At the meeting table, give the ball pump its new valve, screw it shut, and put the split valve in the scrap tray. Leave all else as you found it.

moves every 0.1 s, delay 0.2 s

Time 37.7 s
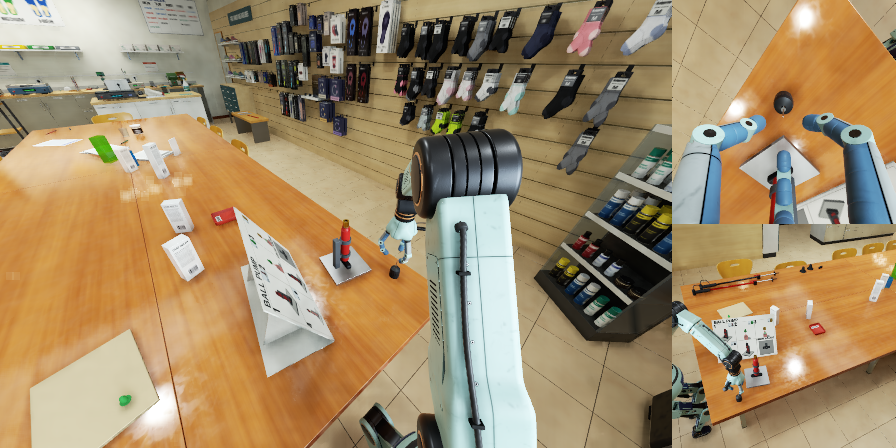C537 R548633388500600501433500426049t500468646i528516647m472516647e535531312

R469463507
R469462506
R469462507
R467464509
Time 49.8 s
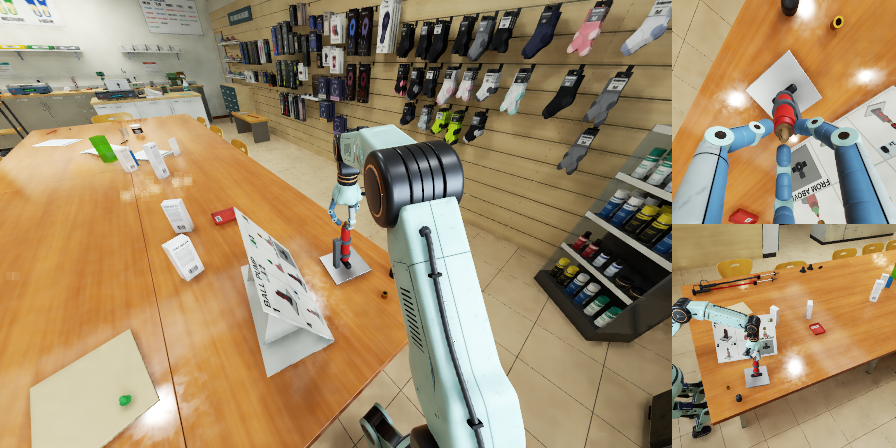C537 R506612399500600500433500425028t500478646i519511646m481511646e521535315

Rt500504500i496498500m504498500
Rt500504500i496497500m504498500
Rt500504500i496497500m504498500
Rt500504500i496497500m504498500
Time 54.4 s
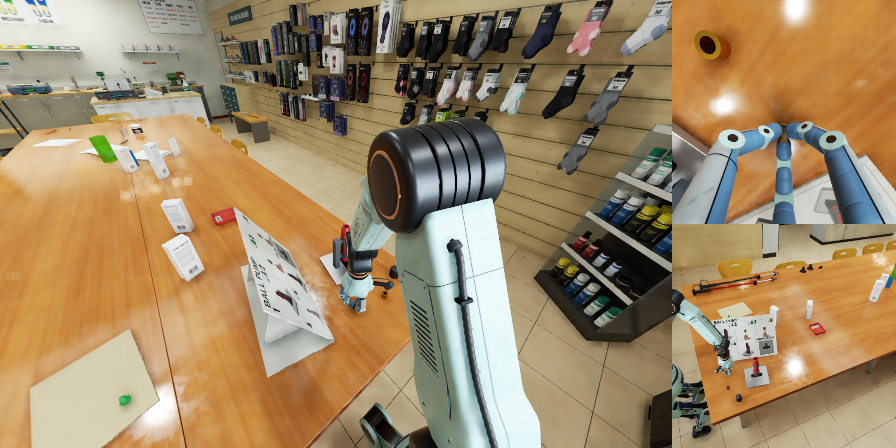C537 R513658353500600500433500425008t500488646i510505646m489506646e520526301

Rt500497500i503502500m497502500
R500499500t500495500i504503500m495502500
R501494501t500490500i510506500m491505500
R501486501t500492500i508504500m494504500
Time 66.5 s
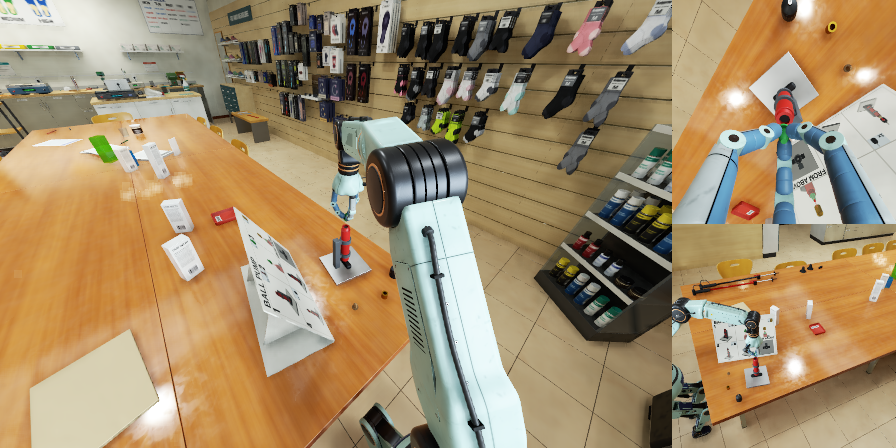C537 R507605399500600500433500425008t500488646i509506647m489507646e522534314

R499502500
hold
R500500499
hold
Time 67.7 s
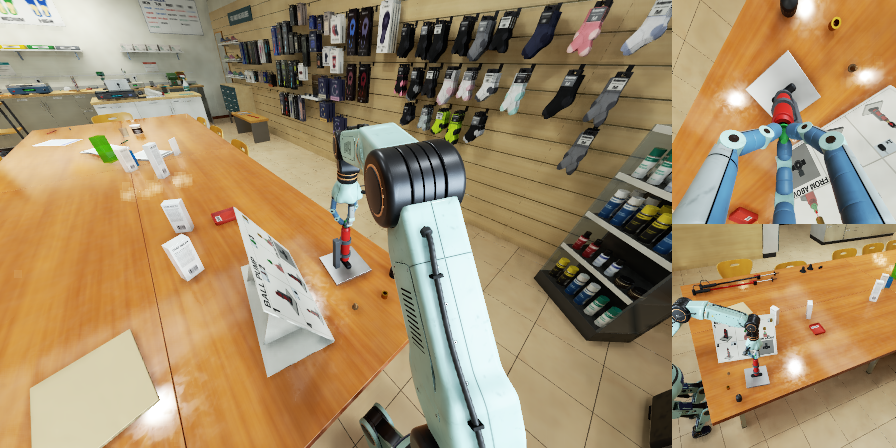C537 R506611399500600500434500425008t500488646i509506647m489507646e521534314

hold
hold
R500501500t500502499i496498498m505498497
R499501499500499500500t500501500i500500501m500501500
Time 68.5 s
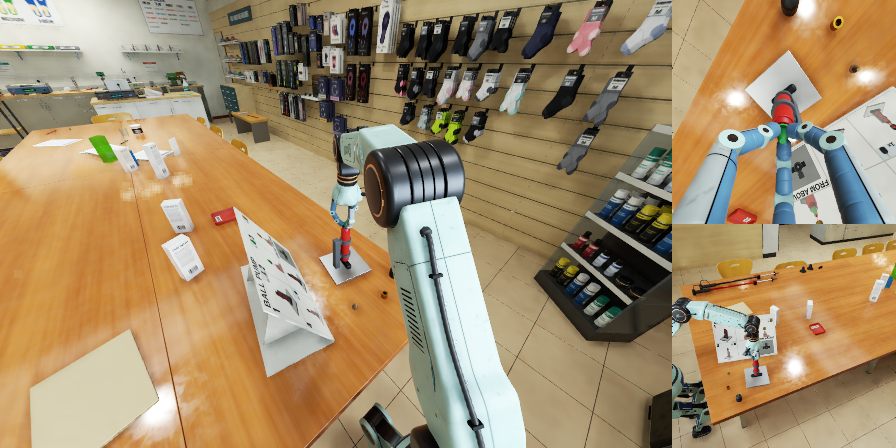C537 R506612399500600500434500425010t500487647i510506647m488507647e521535314

R504476496t500490500i510505500
R509471490t500496500
R519478478
R529491467
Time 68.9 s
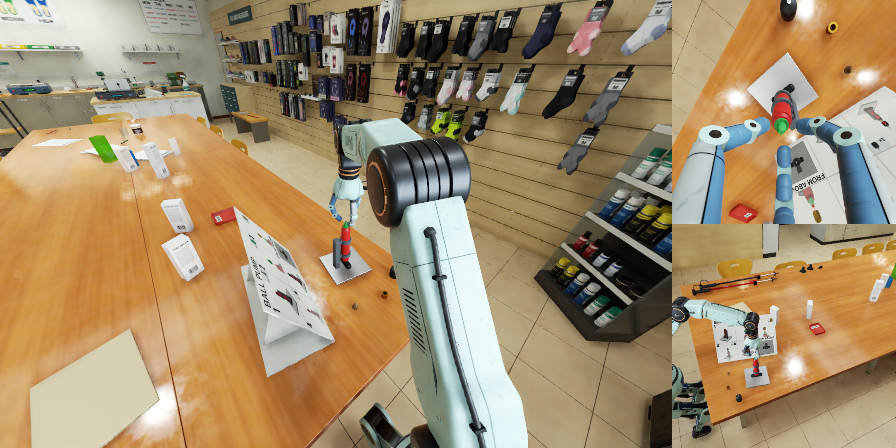C537 R507605398500600501434501425036t500473646i522513646m478513646e522533313

R531509466
R529524469
R526534472
R525538474
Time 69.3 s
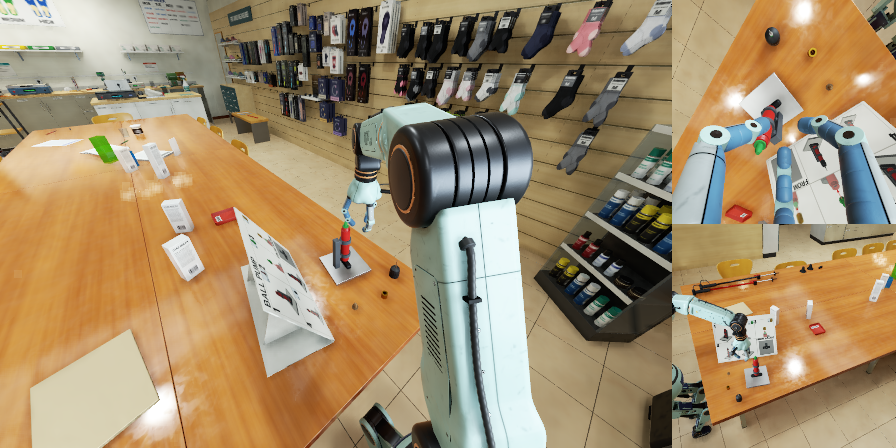C537 R519604385500600501434500425037t500473647i523513646m477513646e525525301

R523539476
R521539477
R520540477
R519540477
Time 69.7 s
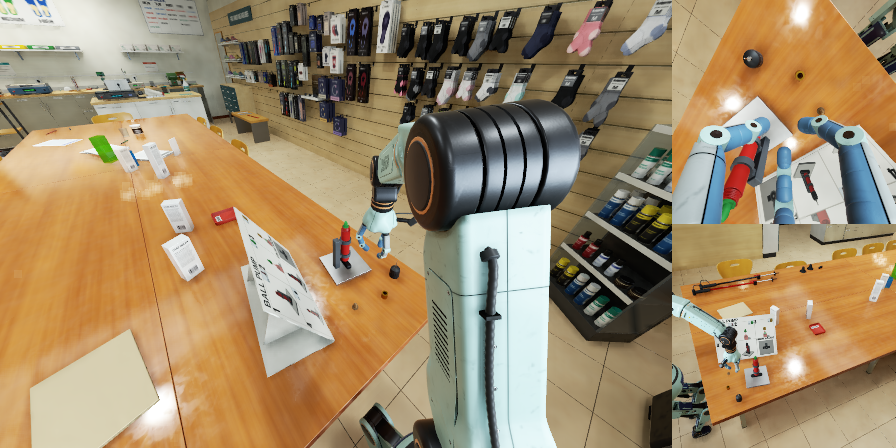C537 R529621374500600500434500425037t500473647i523513646m477513646e527521295

R516538481
R512534486
R506525492
R502515497
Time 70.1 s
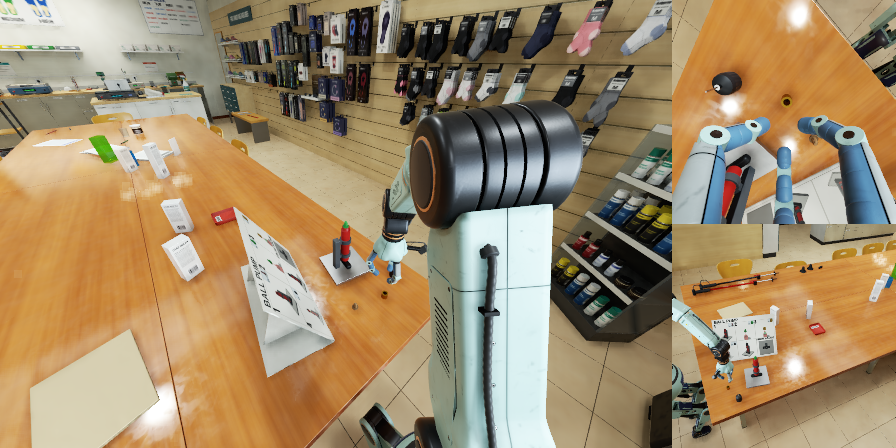C537 R537638365500600500434500425037t500473647i523513646m477513646e529522296

R500508499
R500505500
hold
hold
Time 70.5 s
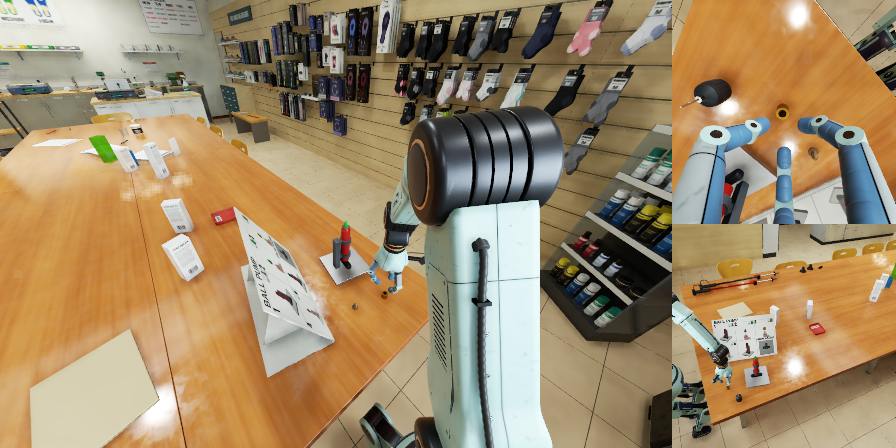C537 R538644363500600500434500425037t500473647i523513646m477513646e529523299

hold
R502504501
R503510502
R503517502
R502522502
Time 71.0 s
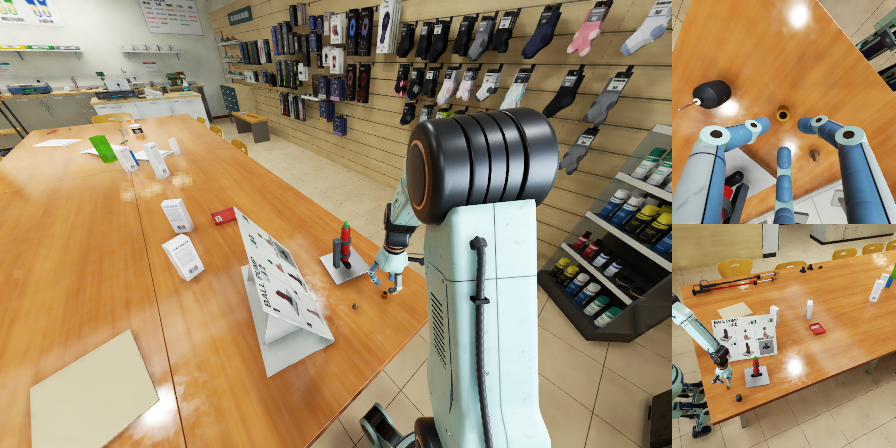C537 R538646364500600500434500425037t500473647i523513646m477513646e529523300

R500524502
R499524502
R499520501
R500513500
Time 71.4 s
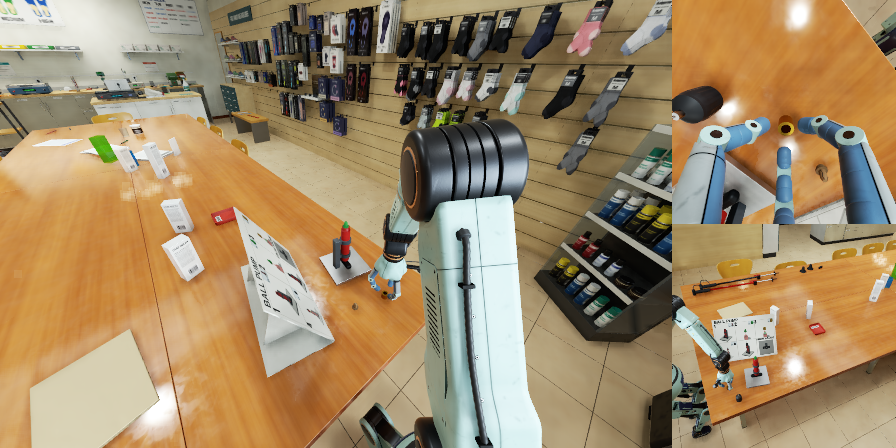C537 R539655364500600500434500425037t500473647i523513646m477513646e530527306

R500507500
hold
hold
hold
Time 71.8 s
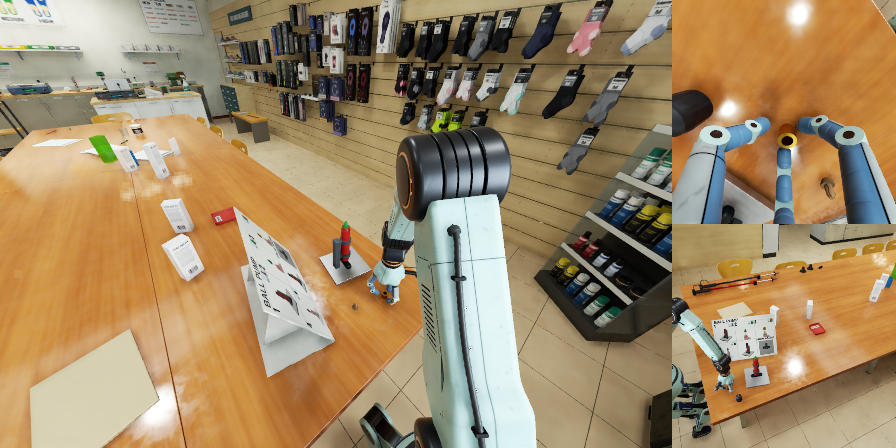C537 R539660365500600500434500425037t500473647i523513646m477513646e530530310

Rt500505500i496498500m504498500
hold
Rt500505500i496498500m504497500
Rt500505500i496497500m504497500
Rt500505500i496497500m504497500
Rt500505500i496497500m504498500
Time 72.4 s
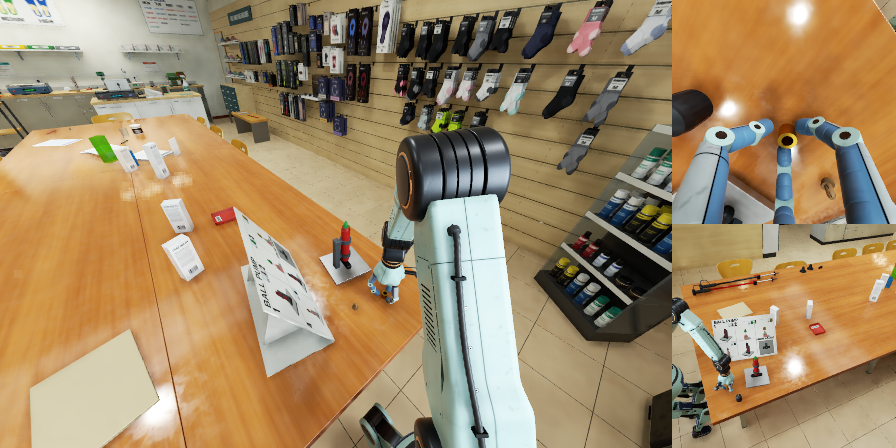C537 R539660365500600500434500425029t500478647i519512646m481511646e530530310

Rt500505500i496498500m504498500
Rt500505500i495498500m504498500
Rt500503500i499500500m501500500
Rt500503498i495497497m505497497
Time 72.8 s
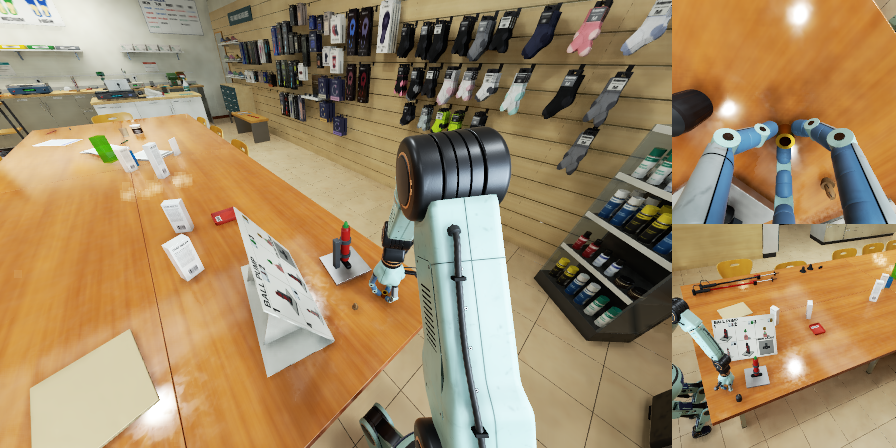C537 R539660365500600500434500425019t500484647i516509647m484509647e530530310

Rt500506496i491495495m509495495
Rt500507496i489494494m511494494
R500496500m510495495
R501489499i490495495
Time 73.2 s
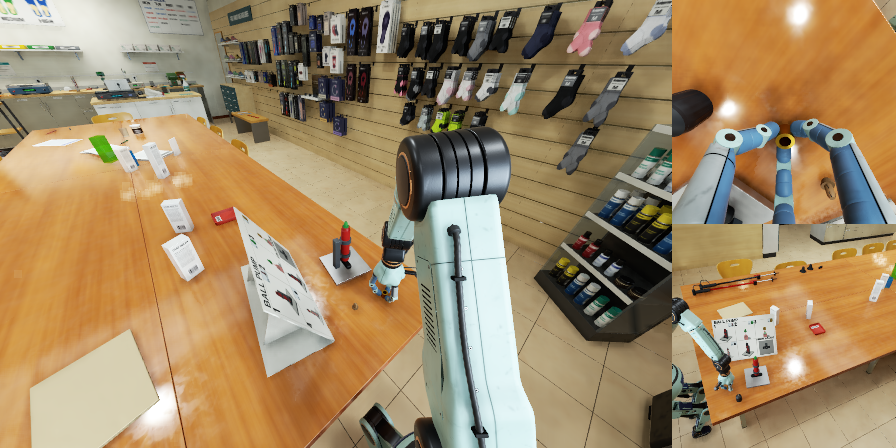C537 R539660365500600500434500425016t500485646i515508646m486508646e530530310

R501484499
R500483499
R499487500
hold
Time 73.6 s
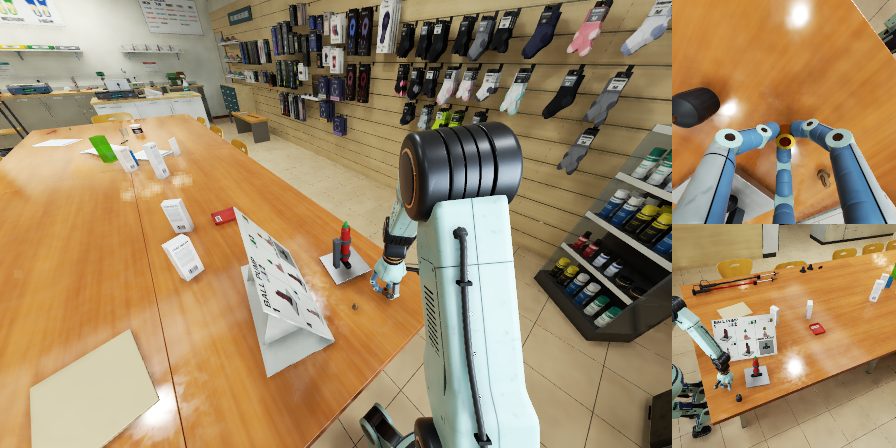C537 R539655364500600501434500425016t500486646i515508646m486508646e530528308

hold
hold
R500494500
R500485501
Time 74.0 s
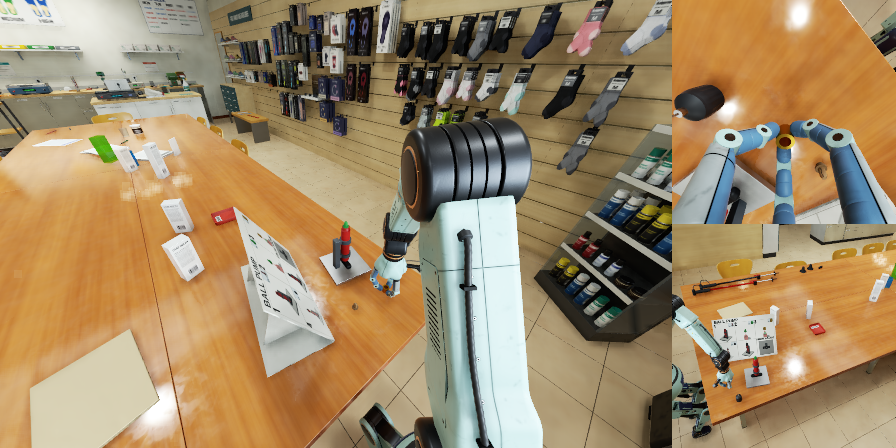C537 R539653364500600500434500425016t500486646i515508646m486508646e530527305

R497474504
R493465509
R487461514499500500500
R481458519
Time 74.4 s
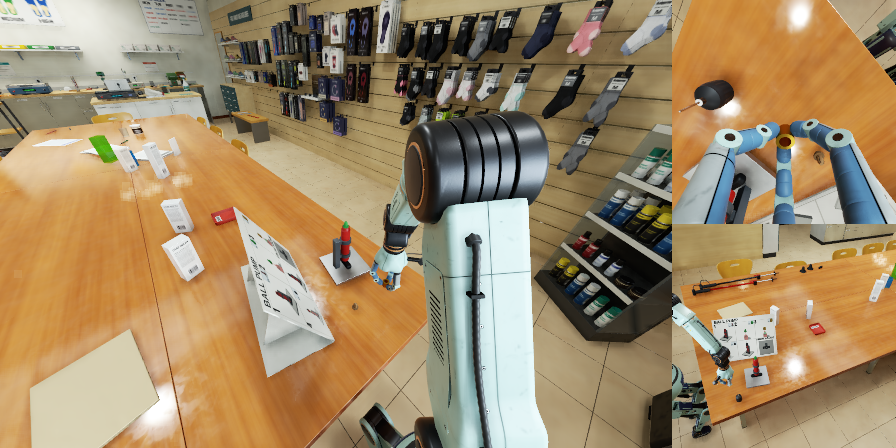C537 R538645366500600501434501425016t500486646i515508646m486508646e529525302

R479458521
R480457522
R480455522
R478454523
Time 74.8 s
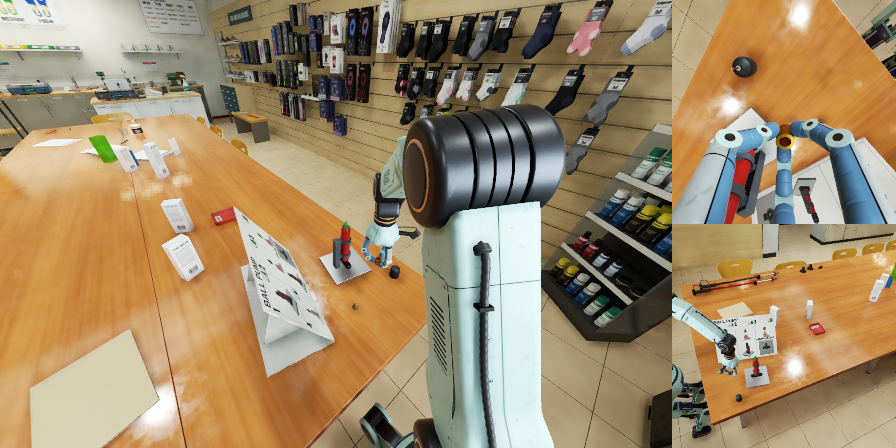C537 R530626374500600500434500425016t500486646i515508646m486508646e528522297

R475457525
R473463528
R470473532
R467484535
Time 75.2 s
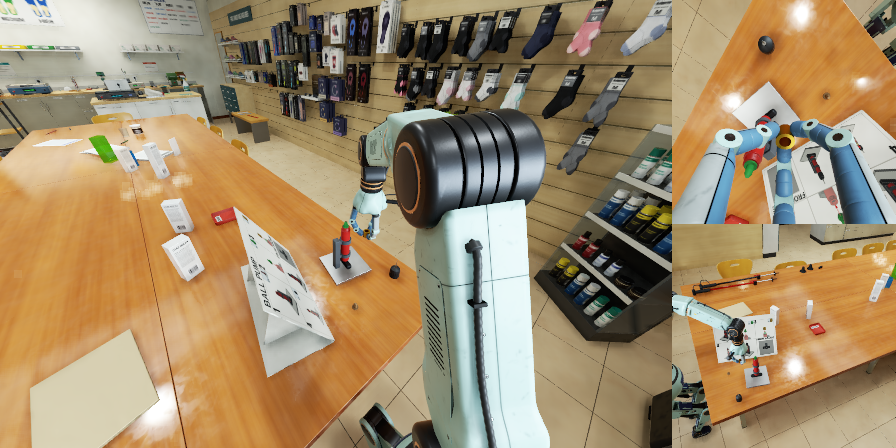C537 R520607384501600500434500425016t500486646i514508646m486508646e526524299

R471496532
R478505525
R488509514
R497509504
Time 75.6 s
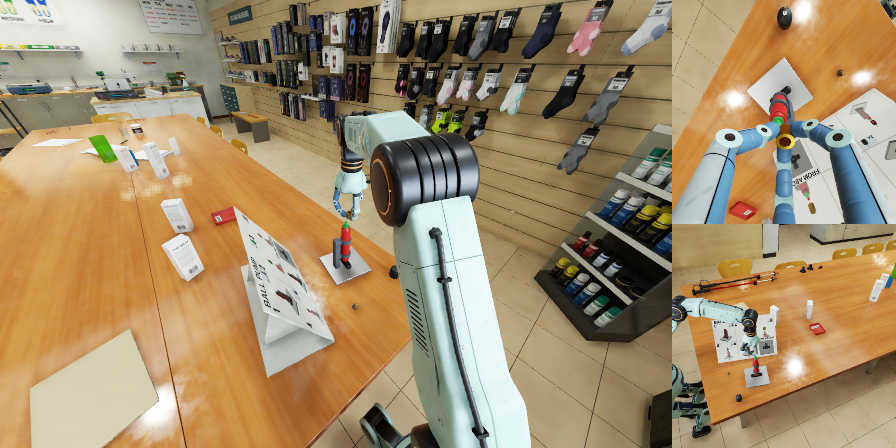C537 R508601398501600499434500425016t500486646i514508646m486508646e523532311

R501506500
R501504499
hold
hold
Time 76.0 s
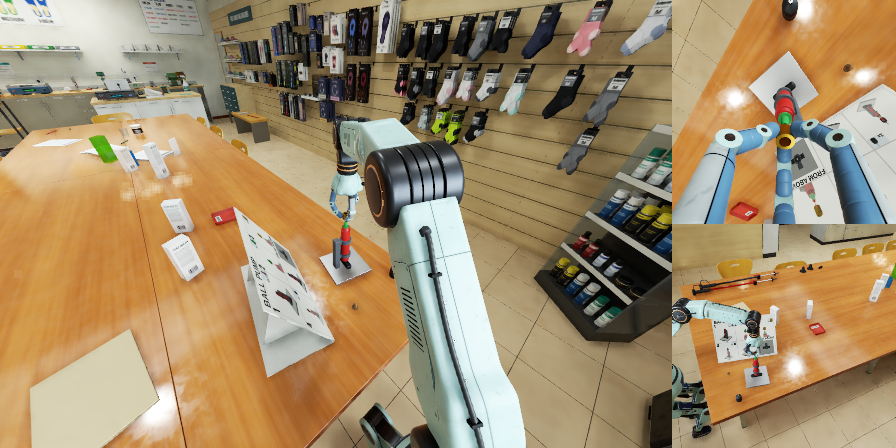C537 R506604400500600499434500425016t500486646i514508646m486508646e521535315

hold
R501504499
R501508499
R502511498
R501512499
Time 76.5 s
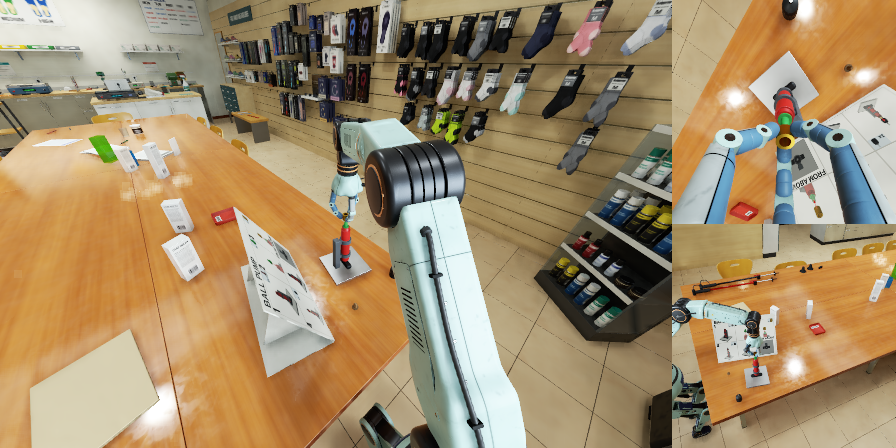C537 R506605400500600500434500425016t500486646i514508646m486508646e521535315

R501511500
R500509501
R500505500
hold
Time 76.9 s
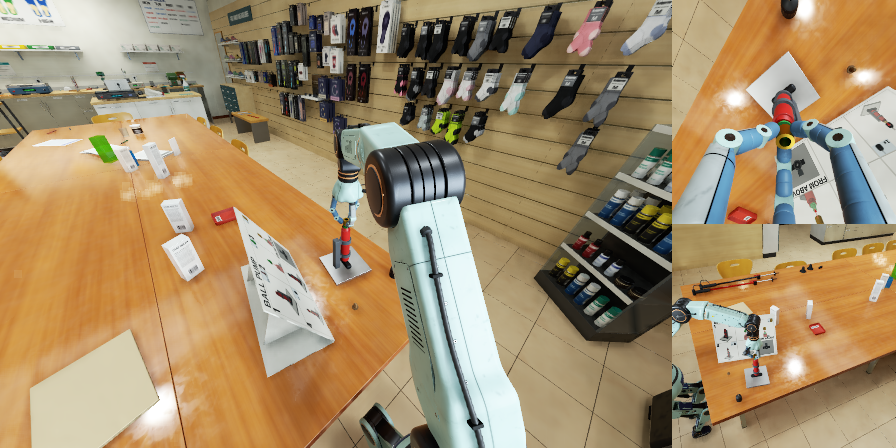C537 R506610399500600500434500425016t500486646i514508646m486508646e521535315

hold
R500500500
Rt500505498i493496497m507496497
R501500500t500502499i498499499m502498499
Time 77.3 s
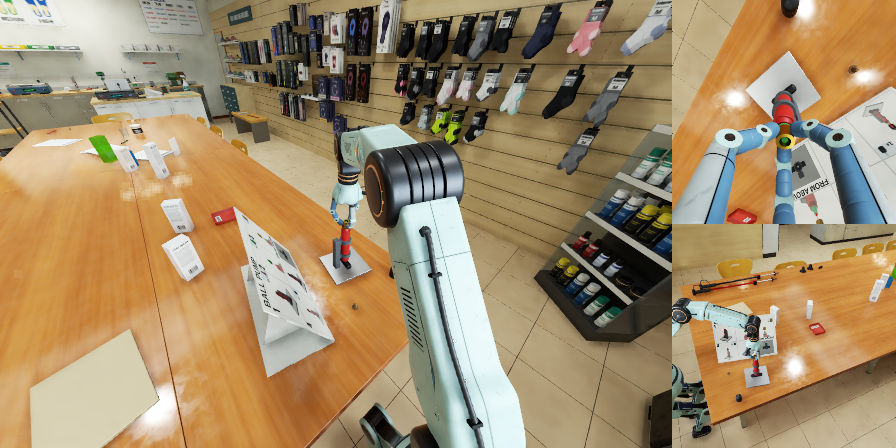C537 R506611399500600500434500425016t500486646i514508646m486508646e521535315

Rt500499500i501501500m499501500
R501500500t500497500i503502500m497502500
R501499500t500495500i504502500m496503500
R500494500t500482500i514508500m485509500
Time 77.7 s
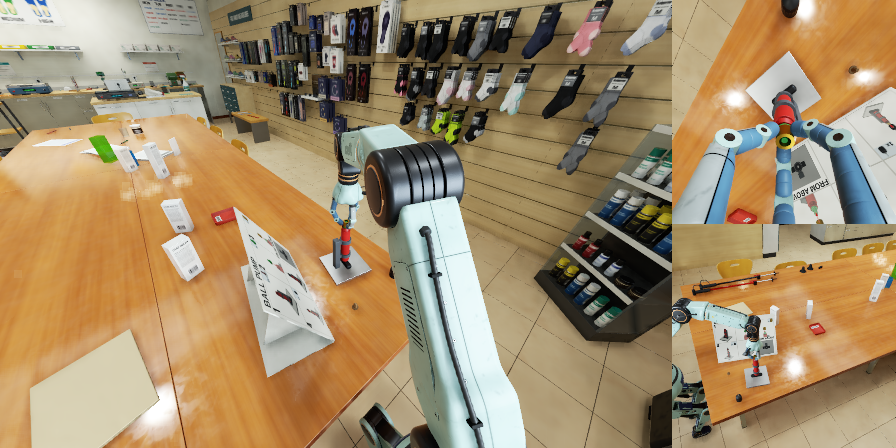C537 R507611399500600500434500425018t500485646i515509647m485509647e521535315

R501486499
R508477497m490505500
R518472495i504502500m497502500
R532482490
